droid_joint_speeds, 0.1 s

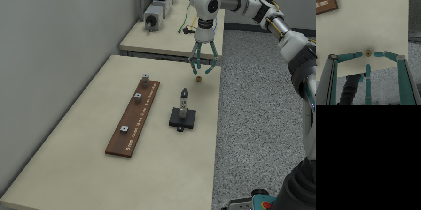R joints 130 72 -98 110 -77 104 -9, 474 -322 59, -1 0 -100, -67 -74 0, 42, tips 0 -28 199, 24 13 199, -23 13 199. Torso joints 177. Base. Camera 433 732 667, 17 -77 -61, -98 -22 0

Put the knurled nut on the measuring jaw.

[-0.02, -0.01, 0.00, 0.00, -0.01, -0.02, 0.00, 0.75, 0.000, 0.000, 0.000, 0.000, 0.000, 0.000, 0.000, 0.000, 0.000, 0.000, 0.000, 0.000, 0.00]
